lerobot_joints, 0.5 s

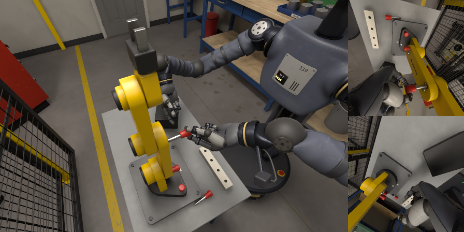R joints 48 27 -22 92 79 -98 134, 577 -96 214, 9 98 -17, 3 -17 -98, 25, tips 15 19 124, 15 75 125, 6 44 74, -10 40 66, -22 39 59. L joints 101 51 -92 113 82 -35 -152, 596 61 334, 70 -71 10, 3 17 98, 9, tips 15 -29 124, 16 -62 125, 7 -45 62, -10 -43 56, -22 -42 51. Torso joints 581. Camera 733 285 726, -25 -59 -77, -90 44 -4
{"right_j1.pos": 48.0, "right_j2.pos": 26.9, "right_j3.pos": -21.9, "right_j4.pos": 92.0, "right_j5.pos": 79.4, "right_j6.pos": -97.6, "right_j7.pos": 133.7, "right_grip.pos": 26, "right_thumb_x.pos": 14.6, "right_thumb_y.pos": 18.7, "right_thumb_z.pos": 124.4, "right_index_x.pos": 15.4, "right_index_y.pos": 74.5, "right_index_z.pos": 125.4, "right_middle_x.pos": 6.2, "right_middle_y.pos": 43.5, "right_middle_z.pos": 73.9, "right_ring_x.pos": -10.0, "right_ring_y.pos": 39.9, "right_ring_z.pos": 65.8, "right_little_x.pos": -21.6, "right_little_y.pos": 38.8, "right_little_z.pos": 59.5, "left_j1.pos": 100.6, "left_j2.pos": 51.2, "left_j3.pos": -92.4, "left_j4.pos": 112.8, "left_j5.pos": 82.4, "left_j6.pos": -35.1, "left_j7.pos": -151.7, "left_grip.pos": 10, "left_thumb_x.pos": 15.2, "left_thumb_y.pos": -29.2, "left_thumb_z.pos": 124.4, "left_index_x.pos": 15.8, "left_index_y.pos": -62.1, "left_index_z.pos": 125.5, "left_middle_x.pos": 6.8, "left_middle_y.pos": -44.9, "left_middle_z.pos": 62.2, "left_ring_x.pos": -10.4, "left_ring_y.pos": -43.2, "left_ring_z.pos": 55.9, "left_little_x.pos": -22.1, "left_little_y.pos": -41.7, "left_little_z.pos": 50.7, "t1.pos": 580.6}

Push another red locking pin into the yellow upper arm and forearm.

{"right_j1.pos": 48.0, "right_j2.pos": 26.9, "right_j3.pos": -21.9, "right_j4.pos": 92.1, "right_j5.pos": 79.4, "right_j6.pos": -97.6, "right_j7.pos": 133.7, "right_grip.pos": 27, "right_thumb_x.pos": 14.7, "right_thumb_y.pos": 18.6, "right_thumb_z.pos": 124.4, "right_index_x.pos": 15.4, "right_index_y.pos": 74.4, "right_index_z.pos": 125.4, "right_middle_x.pos": 6.7, "right_middle_y.pos": 44.3, "right_middle_z.pos": 73.3, "right_ring_x.pos": -10.1, "right_ring_y.pos": 39.8, "right_ring_z.pos": 65.8, "right_little_x.pos": -21.4, "right_little_y.pos": 38.8, "right_little_z.pos": 59.4, "left_j1.pos": 99.0, "left_j2.pos": 47.9, "left_j3.pos": -91.4, "left_j4.pos": 105.0, "left_j5.pos": 87.9, "left_j6.pos": -34.7, "left_j7.pos": -159.6, "left_grip.pos": 0, "left_thumb_x.pos": 15.5, "left_thumb_y.pos": -38.4, "left_thumb_z.pos": 122.1, "left_index_x.pos": 17.2, "left_index_y.pos": -52.1, "left_index_z.pos": 122.4, "left_middle_x.pos": 6.8, "left_middle_y.pos": -45.0, "left_middle_z.pos": 62.3, "left_ring_x.pos": -10.7, "left_ring_y.pos": -42.7, "left_ring_z.pos": 55.6, "left_little_x.pos": -21.6, "left_little_y.pos": -41.7, "left_little_z.pos": 50.6, "t1.pos": 580.6}
